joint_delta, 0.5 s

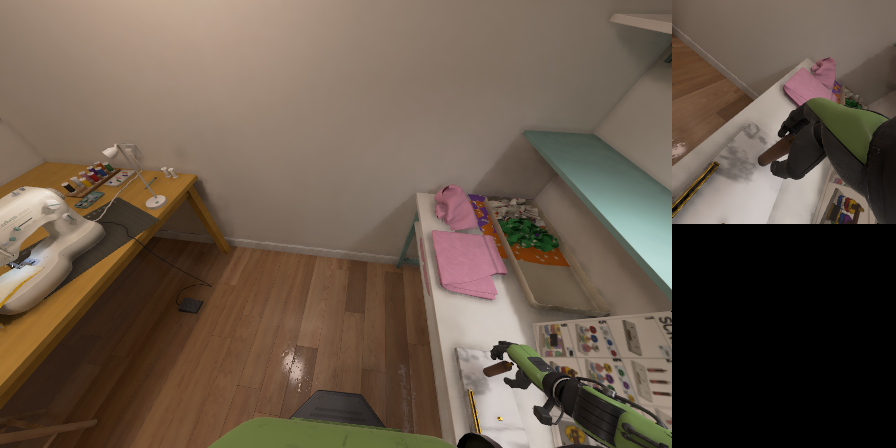R joints -54 73 104 -10 69, 283 -433 866, 0 0 -100, 100 9 0, 39, tips 15 20 124, 24 74 125, 6 74 125, -10 40 66. Torso joints 823. Base. Head 5 48. Camera 129 6 1577, 67 6 -74, 9 -100 0

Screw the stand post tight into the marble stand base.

R500501501498501484t500508500i500491500m500493501r500500501 B500500500 E500501
